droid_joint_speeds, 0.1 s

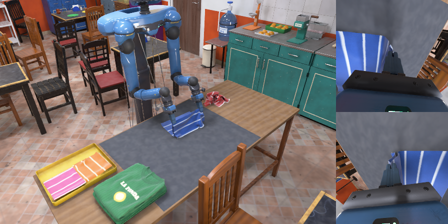R joints -11 -2 116 -6 -90 -77, 501 -160 919, 43 -3 -90, -90 6 -43, 3. L joints -18 4 110 -6 -89 -77, 524 94 920, 44 -3 -90, 90 -7 44, 3. Torso joints 721. Base. Camera 1600 -1104 1981, -64 52 -56, 65 76 -3

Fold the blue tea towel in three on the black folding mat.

[-0.10, -0.30, 0.20, -0.05, 0.20, 0.11, 0.98, -0.06, -0.31, 0.23, -0.05, 0.21, 0.07, 1.00, 0.000, 0.000, 0.000, 0.00]
